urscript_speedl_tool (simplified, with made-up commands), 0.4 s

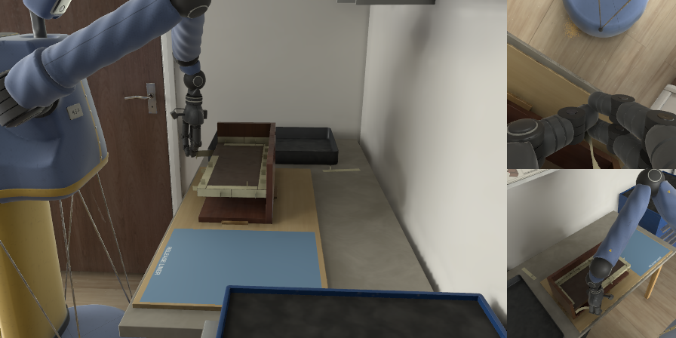R -226 529 1642, -8 100 1, -43 -4 90, 0, tips 0 -4 175, 15 6 177, -15 6 177. Base. Camera 649, 0 34 94, 100 0 0

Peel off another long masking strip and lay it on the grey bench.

speedl(in_tool([0.038, 0.038, -0.082, -0.10, 0.16, 0.00]), a=5)
rq_move(255)
set_thumb([0.000, 0.005, -0.002])
set_index([0.000, -0.003, -0.001])
set_middle([0.000, -0.004, -0.002])
set_base([0.000, 0.000, 0.000])
